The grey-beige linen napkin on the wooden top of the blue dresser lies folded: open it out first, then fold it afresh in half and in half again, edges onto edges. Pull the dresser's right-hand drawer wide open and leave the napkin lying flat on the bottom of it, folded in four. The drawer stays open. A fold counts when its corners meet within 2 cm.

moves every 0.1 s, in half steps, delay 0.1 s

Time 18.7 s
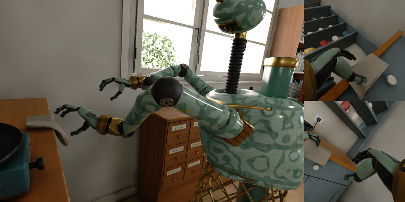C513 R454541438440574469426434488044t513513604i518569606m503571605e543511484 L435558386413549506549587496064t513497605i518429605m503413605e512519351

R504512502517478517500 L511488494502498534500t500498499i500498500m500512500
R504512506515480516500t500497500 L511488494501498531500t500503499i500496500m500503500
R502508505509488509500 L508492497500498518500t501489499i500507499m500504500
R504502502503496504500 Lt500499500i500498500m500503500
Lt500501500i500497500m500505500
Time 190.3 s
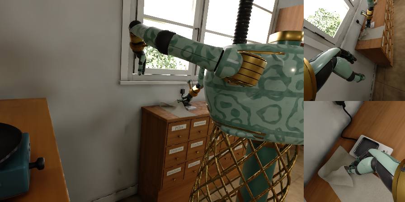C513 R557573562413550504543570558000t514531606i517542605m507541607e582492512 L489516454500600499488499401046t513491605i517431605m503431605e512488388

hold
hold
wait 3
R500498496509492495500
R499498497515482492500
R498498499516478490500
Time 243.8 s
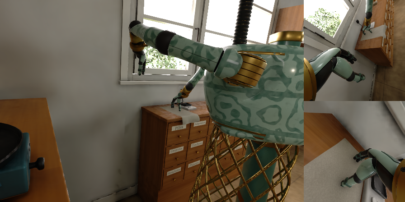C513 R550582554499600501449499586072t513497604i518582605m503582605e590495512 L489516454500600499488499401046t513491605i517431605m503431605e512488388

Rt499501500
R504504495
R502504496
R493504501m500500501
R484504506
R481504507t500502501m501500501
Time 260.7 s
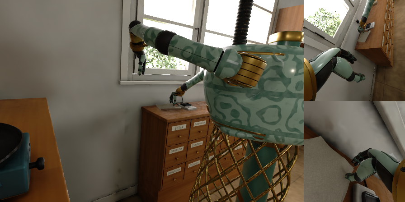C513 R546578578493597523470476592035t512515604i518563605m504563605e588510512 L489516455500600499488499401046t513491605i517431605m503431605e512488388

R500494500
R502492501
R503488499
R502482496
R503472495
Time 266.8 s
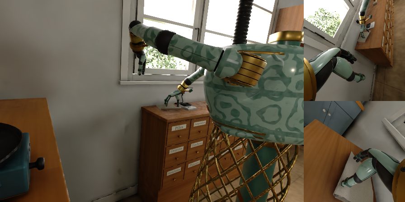C513 R542576547497600499401497488072t512497604i518581605m504581605e589503513 L489516455500600499488499401046t513491605i517431605m503431605e512488388

R507504486
R507504486e506502501
R507504486e509506500
R505506485
R504506486
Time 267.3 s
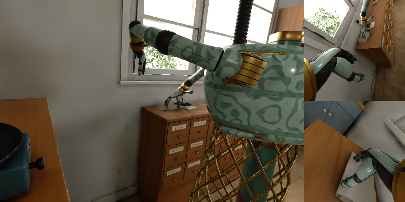C513 R542578545497600500401497488072t512497604i518581605m504581605e590503513 L489516454500600499488499401046t513491605i517431605m503431605e512488388

hold
R506498492
hold
hold
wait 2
R504500497
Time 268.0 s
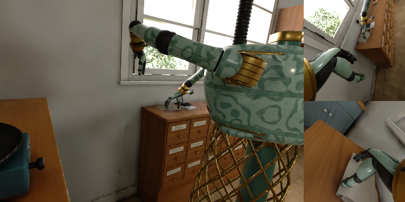C513 R543578544498600500401497488072t512497604i518581605m504581605e590503513 L489516455500600499488499401046t513491605i517431605m503431605e512488388

hold
hold
hold
R504490495
R504482495503498499500
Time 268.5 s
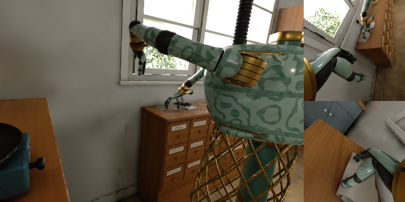C513 R543579545498600499401497488072t512497604i518581605m504581605e590504513 L489516455500600499488499401046t513491605i517431605m503431605e512488388

R504480495
R504480497500496500500
R506484507500488500500
R508492517500482500500
R508504511
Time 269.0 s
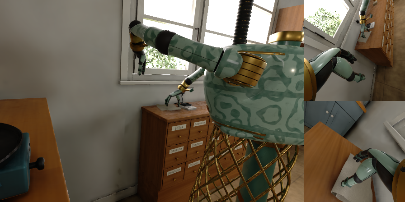C513 R543574546498600500402498483072t512497604i518581605m504581605e590503513 L489516454500600500488500401046t513491605i517431605m503431605e512488388

R507512499500498500500
R503512493
R504510491
R502506490502502501500
R503502488500506500500
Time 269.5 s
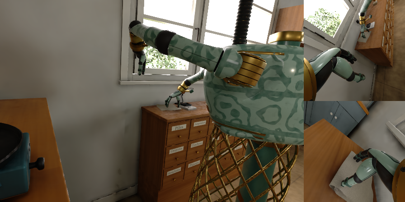C513 R543577548498600500403498478072t512497604i518581605m504581605e589511512 L489516455500600499488499401046t513491605i517431605m503431605e512488388

R506502487500506500500
R508502488502506501500
R506502487502508501500
R507504486500510500500
R507504486500508500500
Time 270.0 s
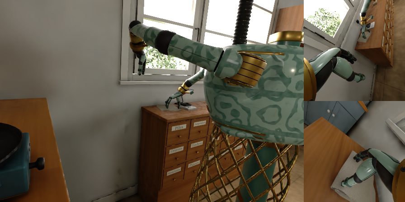C513 R543579547498600500401498484072t512497604i518581605m504581605e589507513 L489516455500600499488499401046t513491605i517431605m503431605e512488388

R506502487500508500500e505498498
R505500489e504504500
Re500508500
hold
hold
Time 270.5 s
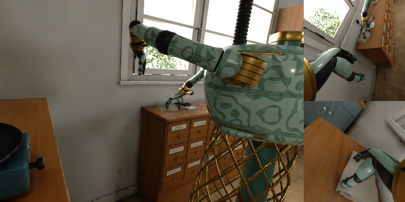C513 R544580545498600500401498489072t512497604i518581605m504581605e590504512 L489516455500600499488499401046t513491605i517431605m503431605e512488388

hold
R503506495
R503512495
hold
hold
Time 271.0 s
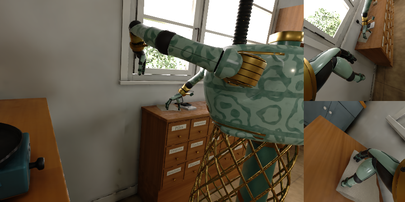C513 R544581545498600500401498489072t512497604i518581605m504581605e590506513 L489516454500600499488499401046t513491605i517431605m503431605e512488388

R504502495
Rm500501500
hold
Rt501500500
R504502495
R504504495
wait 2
Rm499500501
R503504495
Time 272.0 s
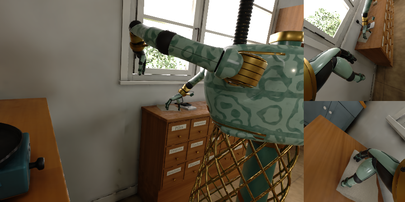C513 R544581545498600500401498489072t513497604i518581605m504582605e590506512 L489516454500600500488500401046t513491605i517431605m503431605e512488388

hold
Ri499500501
hold
R502496496500500500500
R502484496
R504474497
R502476505500496500500i501500499
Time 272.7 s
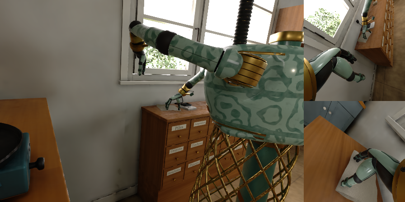C513 R544580545497600500401498489072t513497604i517581606m503582606e590505512 L489516455500600499488499401046t513491605i517431605m503431605e512488388

R499484517500492500500
R498490523501492498500m501500499
R499492522499492497500
R502496510
hold
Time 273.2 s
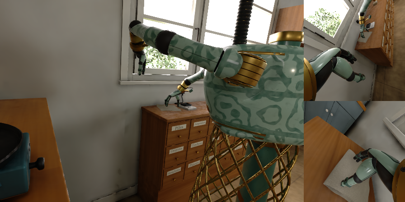C513 R543576551498600500401498483072t513497604i518581605m503582605e587512512 L489516454500600500488500401046t513491605i517431605m503431605e512488388

hold
hold
hold
hold
R502498492
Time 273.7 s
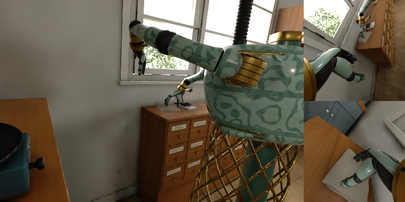C513 R543576552499600499402499483072t513497604i518581605m504582605e586513512 L489516454500600500488500401046t513491605i517431605m503431605e512488388

hold
hold
hold
R504508495
R504518497
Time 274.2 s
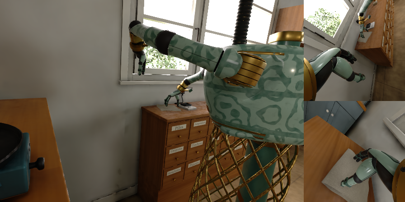C513 R543576552499600500402499483072t513497604i518581605m504582605e586513512 L489516455500600499488499401046t513491605i517431605m503431605e512488388

R502522496
R503520495
R501512494
hold
Rt499501500
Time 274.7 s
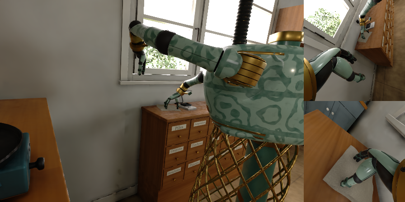C513 R542581553499600499402499483073t514496604i518581605m504582605e581519511 L489516454500600499488500401046t513491605i517431605m503431605e512488388

hold
hold
hold
R503502493
Rt499502501
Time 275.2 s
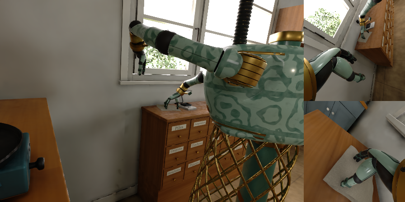C513 R542581553499600500401499483073t513496604i518581605m504582605e580519511 L489516454500600499488499401046t513491605i517431605m503431605e512488388

R502502490i499500501
R502502481
R503502470499496502500
R502502459499494502500
R500502447499494502500i501501500m500499501
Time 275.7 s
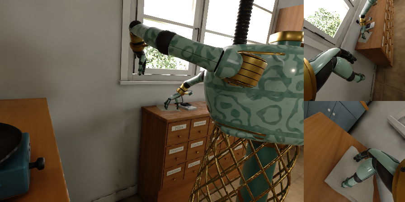C513 R542581549499600500402499481073t510496604i517582606m504582605e585516512 L489516455500600499488499401046t513491605i517431605m503431605e512488388

R501502436499492502500t503505501i501498500m500497500
R502502430500490500500t503510502i501495501m500496501
R502502426500490500500t503512502i500493501m500496500
R502502426497492501500m500497500
R503504427497490501500t502505500i500498500
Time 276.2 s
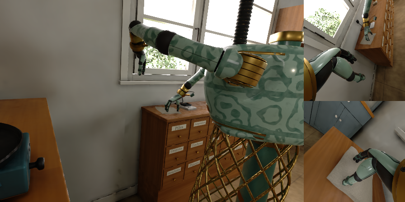C513 R542581533499600501404499474063t510502606i517577606m504578605e590501512 L489516454500600500488500401046t513491605i517431605m503431605e512488388

R503504427497490501500t502502500i501501500
R502504426497490501500t503499499m500501500
R502504430497492501500i501502499
R501502436497492501500t503499500
R503502442497492501500
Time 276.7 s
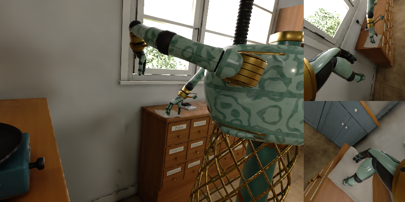C513 R541581515499600500406499466064t511501605i517578606m504578605e592495511 L489516454500600499488499401046t513491605i517431605m503431605e512488388

R502504453499494502500t502500500m500499500
R502502463500496500500
R503502475
R503504484497498501500t502501500
hold
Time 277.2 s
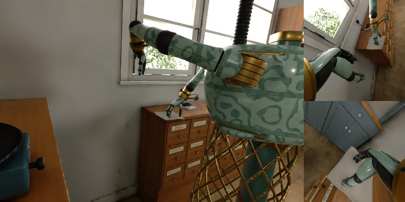C513 R541581506499600500408499462066t511500604i518579605m504577605e593493511 L489516454500600499488499401046t513491605i517431605m503431605e512488388

hold
hold
R504480497
R504460497
R504450502t501497500i500503500m500505500
R506446507
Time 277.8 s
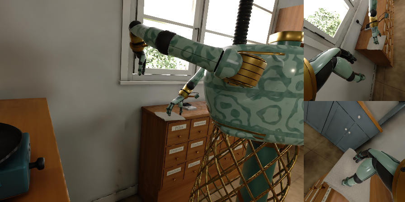C513 R541577505499600499408499461065t512500604i518579605m504577605e594490510 L489516455500600499488499401046t513491605i517431605m503431605e512488388

R507446510
R506450511t500499500
R504470506
hold
hold
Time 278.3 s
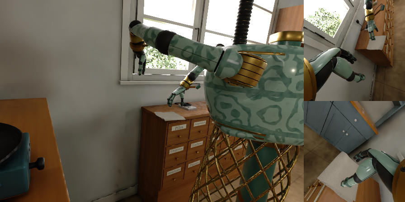C513 R542564508499600499408498461072t513497604i518582605m504582605e596480506 L489516454500600500488500401046t513491605i517431605m503431605e512488388

hold
hold
hold
R502500501
R501500503
hold
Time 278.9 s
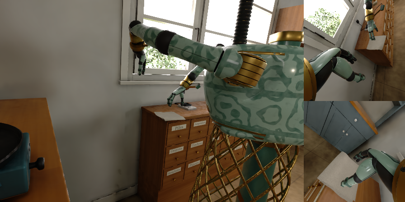C513 R542564508499600499408498461072t513497604i518582605m504582605e596480506 L489516454500600499488499401046t513491605i517431605m503431605e512488388

hold
R515464516504500511500
R528428535509500519500e543470469
R534416540510500522500e546470464
R534416540507500523500e542480467
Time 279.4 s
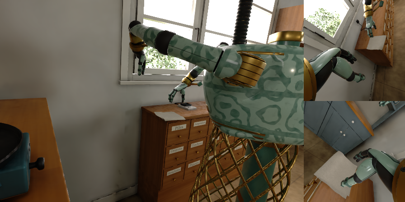C513 R544557513491600502408493461072t513497604i518582605m504582605e601476502 L489516455500600499488499401046t513491605i517431605m503431605e512488388

R532416539507500523500
R530416540508500521500
R530416540508500521500
R530418540508500521500
R531420539508500521500e513504491
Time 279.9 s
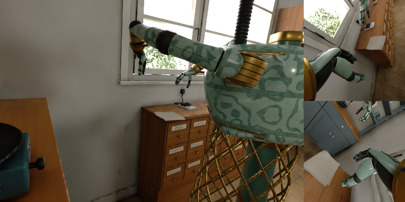C513 R552533525470595509411476460072t513497604i518582605m504582605e612472493 L489516454500600499488499401046t513491605i517431605m503431605e512488388

R530424536508500521500e508506497
R525432532507500519500e505508504
R521444525506500516500e500510509
R512468512504500511500
R504490502
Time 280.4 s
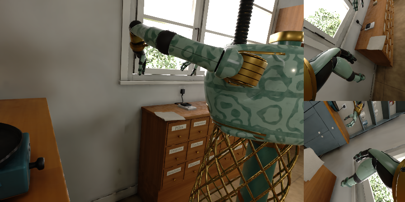C513 R559513535454587515417463458072t513497604i518582605m504582605e615474491 L489516454500600499488499401046t513491605i517431605m503431605e512488388

R501498498
hold
hold
L501502494500500504500
L493506490498504510500
L484510486495508520500
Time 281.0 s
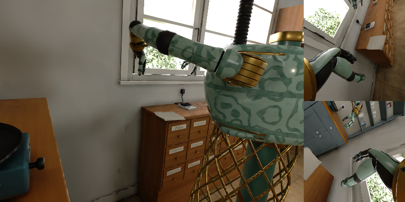C513 R559512536452586515418462458072t513497604i518582605m504582605e616474491 L489516454499600499488499401046t513491605i517431605m503431605e512488388

L473514483491514529500
L461516475486520540500
L451518468482524549500
L440516463476530557500
L431510459468536564500
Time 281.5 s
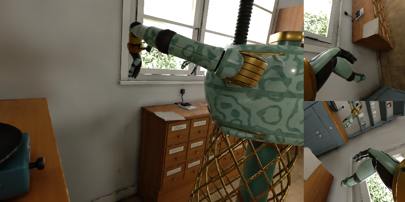C513 R559512536452586515418462458072t513497604i518582605m504582605e616474491 L477520449467594491475483405046t513491605i517431605m503431605e512487387

L425502454459542569500
L420492449449548571500
L418482448437554572500
L420470449426558574500
L424460451415560573500
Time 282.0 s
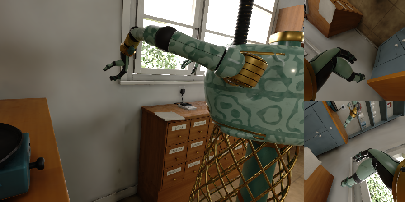C513 R559512536452586515418462458072t513497604i518582605m504582605e616474491 L453518437412547488469427439046t513491605i517431605m503431605e511486384

L431454459403562571500e496502489
L443450467391562568500e494502489
L454452476382560564500e497498488
L464458483374556558500e499496488
L474468490365552554500e499496488
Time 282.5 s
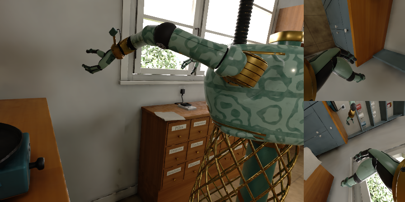C513 R559512536452586515418462458072t513497604i518582605m504582605e616474491 L434504429406491534522409536046t513490605i517432605m503431605e510484379

L484482492359546551500e498496486
L493498492356542548500e497496483
L495512491356536543500e499496484
L498526486357530541500e498500486
L501538478360528540500e499498484
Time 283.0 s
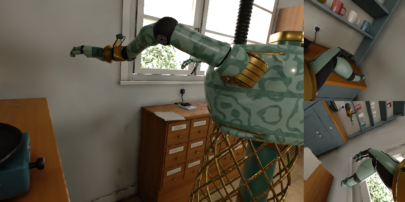C513 R559512536452586515418462458072t513497604i518582605m504582605e616474491 L430502429429528565570523567046t513490605i517432605m503431605e510482374

L503544470363526538500e500496485
L504548464369524536500e500496485
L504548458376522535500e500496485
L506548454384520532500e500498487
L506546454394520528500e500498487
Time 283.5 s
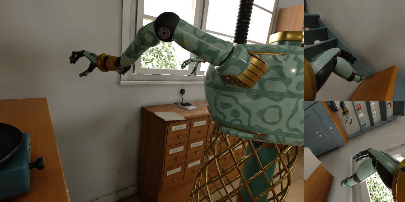C513 R559512536452586515418462458072t513497604i518582605m504582605e616474491 L430515419422560518553579470046t513490605i517432605m503431605e510480369

L506540454404520526500e501498489
L508536455414518524500e502498492
L508532460426516521500e501498494
L507526466438516515500e501498494
L505522469448514511500e500500496
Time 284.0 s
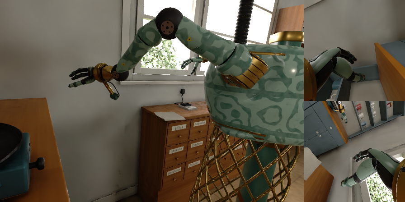C513 R559512536452586515418462458072t513497604i518582605m504582605e616474491 L431525406409539488526531409046t513490605i517432605m503431605e510479364

L506516474460510510500e499500497
L506510483472506507500
L505506489485504504500
hold
hold
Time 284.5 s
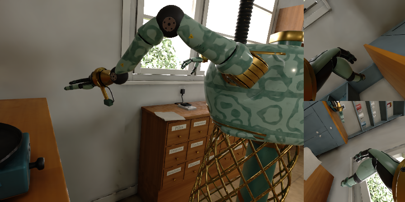C513 R559512536452586515418462458072t513497604i518582605m504582605e616474491 L431529401405526485515500401046t513490605i517432605m503431605e511478363

hold
hold
hold
L501500498
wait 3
R502504496e496506505 L502506496e498510499
R502514496e496516505 L502514496e498520499
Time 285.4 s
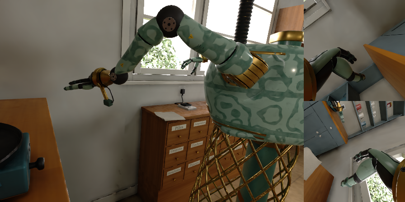C513 R559512536452586515418462458072t513497604i518582605m504582605e616474491 L431529401405526485516500401046t513490605i517432605m503431605e511478363

R502524496e496528503 L501524498e499528502
R501534498e498536504 L501534498e498538504
R501542498e497542505 L503544499e496544503
R504550497e499546506 L503550499e496548505
R504546497e498544504 L502546496e498546504
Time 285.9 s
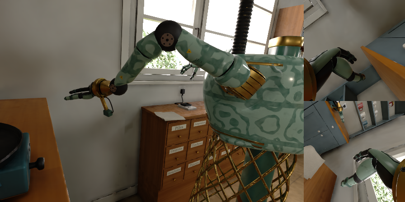C513 R559522536452586515418462458072t513497604i518582605m504582605e616482491 L431539401405526485516500401046t513490605i517432605m503431605e510487363

R502542496e496542503 L502542496e499544502
R502540496e496542503 L502540496e499544502
R502540496e496542505 L502540496e499544502
R501540498e496542505 L503540499e499544502
R501540498e498544504 L503542499e498544504
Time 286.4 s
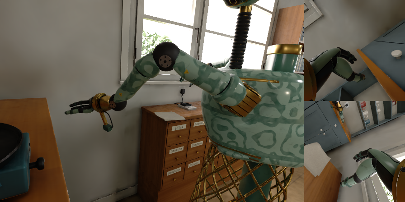C513 R559534536452586515418462458072t513497604i518582605m504582605e616494491 L431551401405526485516500401046t513490605i517432605m503431605e510499363

R502542496e498544504 L501542498e498544504
R502542496e498542504 L501540498e499544502
R501540498e496542503 L504540497e499542502
R501538498e496542503 L504540497e499542502
R504540497e496542503 L501540498e498544504
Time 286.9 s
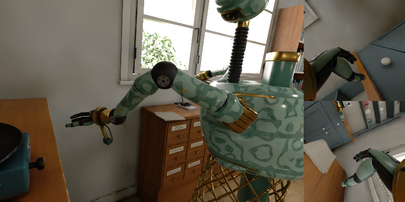C513 R559546536452586515418462458072t513497604i518582605m504582605e616506491 L431563401405526485516500401046t513490605i517432605m503431605e510511363

R504542497e498542504 L501542498e498544504
R501540498e498542504 L501540498e499542502
R501538498e496540503 L502538496e499540502
R502538496e496540503 L502538496e499540502
R502534496e496538503 L503534499e501538503
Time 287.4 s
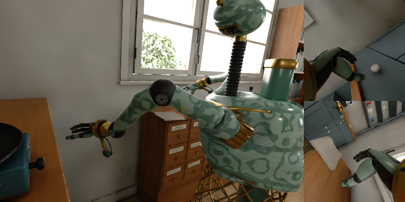C513 R559557536452586515418462458072t513497604i518582605m504582605e616517492 L431574401405526485516500401046t513490605i517432605m503431605e510522363

R501524498e495536502 L503526499e502534501
R501514498e495524502 L501516498e502522501
hold
hold
hold
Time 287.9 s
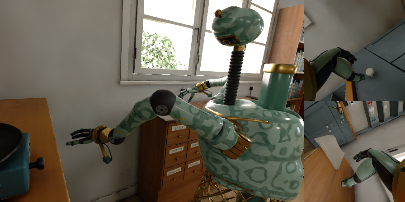C513 R559562536452587515418462458072t513497604i518582605m504582605e615524491 L431579401405526485516500401046t513490605i517432605m503431605e511529363

hold
L486508493
L466512488
L459514488
L461516488
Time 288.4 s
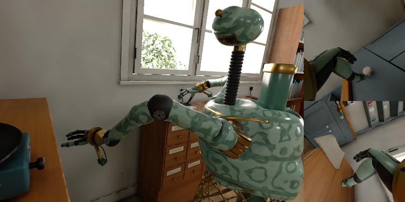C513 R559562536452586515418462458072t513497604i518582605m504582605e615524491 L426581400405526485516500401046t513490605i517432605m503431605e509532363

L459514489500502500500
L459512489
L471508491
L483504494
L491502496
